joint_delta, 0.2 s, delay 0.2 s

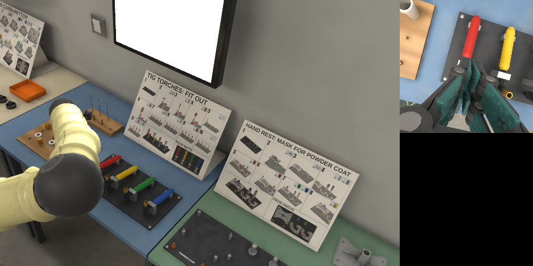R joints 152 53 33 135 -84 -59 68, 577 -249 144, 31 1 -95, 0 -100 -1, 2. Torso joints 556. Base. Camera 21 -1010 1026, 66 39 -64, 57 -81 10

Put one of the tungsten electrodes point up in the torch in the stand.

R501500500502500500501517 B500500500
